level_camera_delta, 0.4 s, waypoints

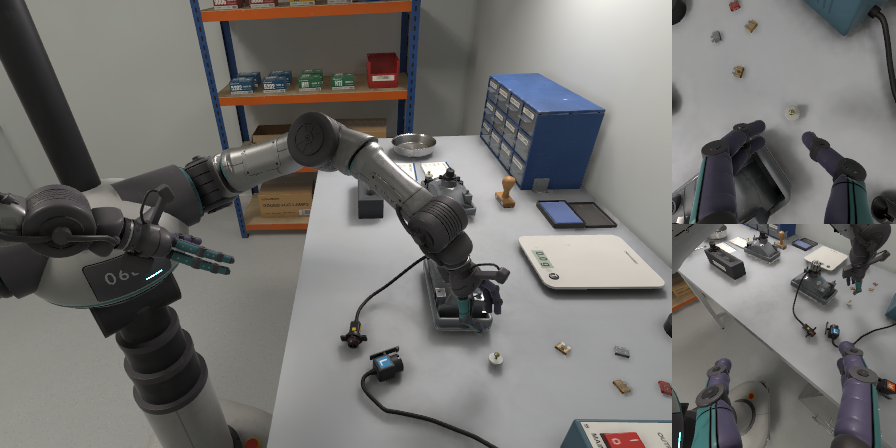R -186 305 416, 65 61 45, 65 -13 -75, 83, tips 0 -50 96, 8 49 97, -8 49 97. L 204 445 412, 45 87 -21, -69 20 -69, 29, tips 0 20 96, 8 -20 97, -8 -20 97. Camera 528, -3 54 84, 100 5 0

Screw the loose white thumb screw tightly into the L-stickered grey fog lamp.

R500500500 L507535483501510498501t500500500i500500500m500500500
